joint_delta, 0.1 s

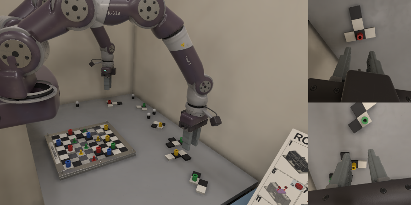R joints 18 52 22 70 1 36 -118, 513 -336 117, 0 1 -100, -99 -17 0, 34. L joints 20 51 20 76 0 32 -57, 494 344 112, 0 0 -100, -60 -80 0, 34. Torso joints 828. Base. Camera 26 -783 533, 54 75 -39, 83 -56 7

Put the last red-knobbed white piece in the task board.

L497505501497499497437500 B500500500
